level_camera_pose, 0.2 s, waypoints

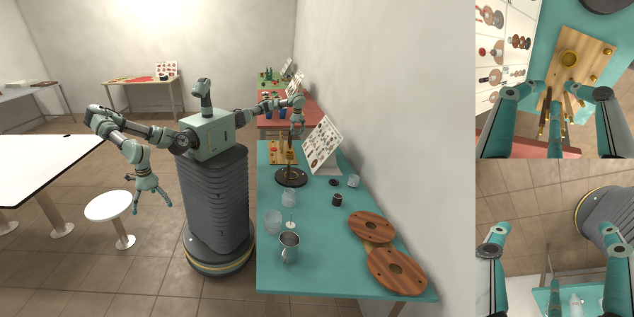R -397 647 758, 0 100 0, 69 0 73, 142, tips 0 -82 147, 71 41 147, -71 41 147. L 384 675 1486, 0 100 -1, -71 -1 -70, 35, tips 0 26 146, 22 -12 146, -22 -12 146. Base. Camera 867, -2 50 86, 100 4 0
R401662440500600500569500573142t500500500i500500500m500500500 L596669621500600499429499430035t500500500i500500500m500500500 B500500500

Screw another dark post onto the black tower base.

R401662440500600500568500573142 L596666638500600500444500417035
